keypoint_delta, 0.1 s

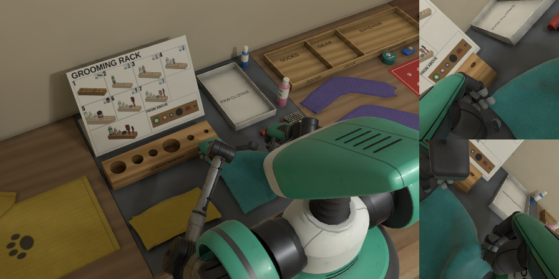R 238 1174 923, 2 100 1, -55 0 84, 0, tips 15 42 123, 20 55 126, 2 53 124, -13 48 122, -28 49 109. L 54 1230 916, 0 100 1, 23 1 -97, 26, tips 15 -27 124, 21 -67 126, 4 -68 125, -12 -68 121, -28 -69 110. Base. Camera 1272, 2 77 63, 100 -3 0

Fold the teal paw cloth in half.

R500493501501501499499501497t506539476i499474487m502489494r500500500l500500500 L517498481506501495503500510t500503500i500498500m500498500r500497500l500497500 B500500500
